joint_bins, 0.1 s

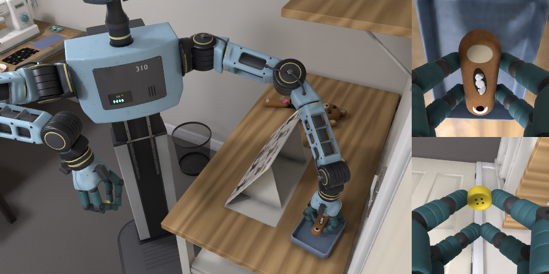R joints 125 51 -117 121 -76 63 106, 445 -128 337, 21 23 -95, -75 66 0, 17, tips 18 -17 131, 19 16 130, -19 6 127, -19 -6 127. L joints 81 54 -122 59 -73 54 37, 499 466 52, 0 0 -100, 81 59 0, 28, tips 19 21 131, 19 -23 130, -19 -21 130, -19 21 131. Torso joints 799. Base. Camera 1073 -56 1032, -73 21 -65, 31 95 -5

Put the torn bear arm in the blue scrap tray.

128 128 128 128 128 128 128 5 128 128 128 128 128 128 128 128 128 128 128 128 123 124 129 122 130 126 126 30 128 128 128 128 128 128 128 128 128 128 128 128 128 128 128 128
